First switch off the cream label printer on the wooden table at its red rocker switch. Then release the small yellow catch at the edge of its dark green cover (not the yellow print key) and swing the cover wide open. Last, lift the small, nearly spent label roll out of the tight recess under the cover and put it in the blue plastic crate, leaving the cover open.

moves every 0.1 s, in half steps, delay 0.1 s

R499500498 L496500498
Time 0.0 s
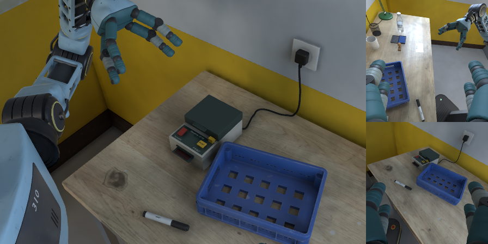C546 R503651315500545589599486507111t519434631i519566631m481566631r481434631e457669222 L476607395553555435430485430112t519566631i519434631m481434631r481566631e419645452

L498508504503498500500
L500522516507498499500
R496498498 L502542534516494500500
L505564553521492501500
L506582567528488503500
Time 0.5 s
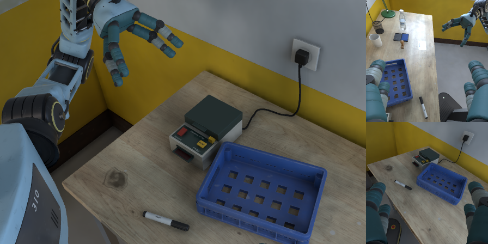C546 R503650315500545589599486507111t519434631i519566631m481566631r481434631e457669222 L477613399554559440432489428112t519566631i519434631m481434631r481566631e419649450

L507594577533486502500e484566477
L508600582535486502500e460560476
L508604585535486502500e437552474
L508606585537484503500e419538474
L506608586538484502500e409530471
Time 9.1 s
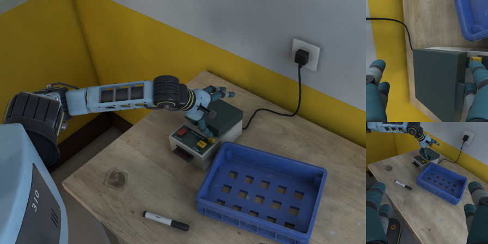C546 R503650315500545589599486507111t519434631i519566631m481566631r481434631e457669222 L509704455556574537447566448112t518567630i519434631m481434631r481567631e401671438

L512436521496494495500e522492511
L519424529496492495500
L526418538495490494500r500498500
L531418544498488494500
L538422552499488493500
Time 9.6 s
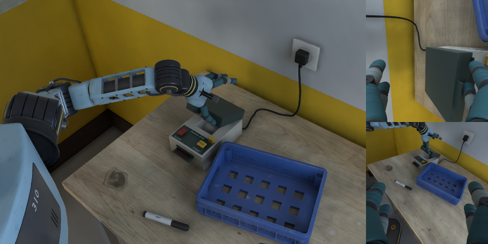C546 R503650315500545589599486507111t519434631i519566631m481566631r481434631e457669222 L512692460556574537451566443112t518567630i519434631m481434631r481564632e407667441

L543428558502488493500
L548440561503488495500r500501500
L553450565505486496500e563448529
L559462568503486497500r500501500e566444526
L559470571504486499500r500501500e565450519
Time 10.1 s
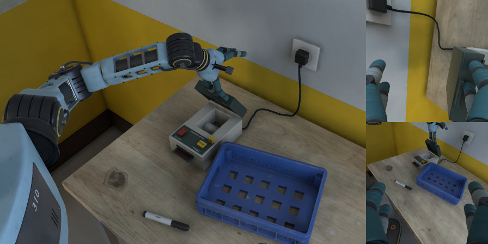C546 R503650315500545589599486507111t519434631i519566631m481566631r481434631e457669222 L522680472555572543458568440112t518567630i519434631m481434631r481565631e419658447

L551480565504488499500
L539486551504490499500
L525492531504494499500
hold
hold
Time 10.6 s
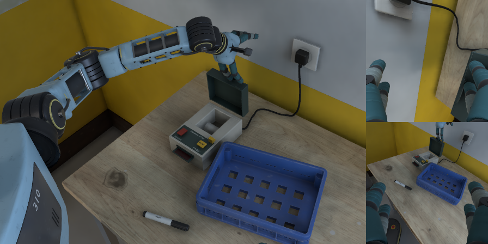C546 R503651315500545589599486507111t519434631i519566631m481566631r481434631e457669222 L531677483552571548463569438112t518567630i519434631m481434631r481566631e428653448

L499498498
hold
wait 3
L496500498
hold
hold
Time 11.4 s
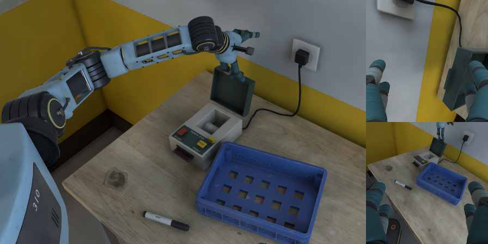C546 R503651315500545589599486507111t519434631i519566631m481566631r481434631e457669222 L531677483552570549463570439112t518567630i519434631m481434631r481566631e428653448

hold
L487492487492494499500
L478486477483486501500
L469482466474478500500
L464482460468474503500
